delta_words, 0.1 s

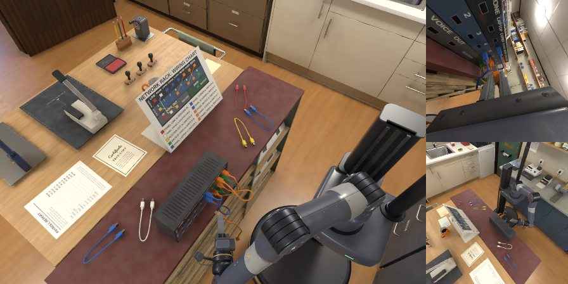R 31 1033 386, -5 1 100, 2 -100 1, 13. Base. Camera 2005, 0 82 58, 100 0 0

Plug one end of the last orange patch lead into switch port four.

R left 11 down 14 away 8 tipright 1 close 13 B500500500
